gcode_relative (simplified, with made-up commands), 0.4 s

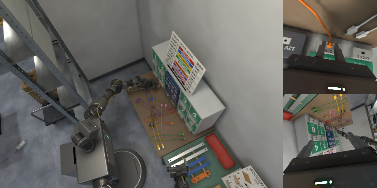R 540 -172 320, 18 80 -57, -98 22 0, 110. L 660 619 61, 68 11 -73, -16 99 0, 28. Base. Camera 378 -339 1643, 5 50 -86, 96 -26 -10

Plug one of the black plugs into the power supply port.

T1 G91 G1 X0.3 Y0.4 Z-0.7
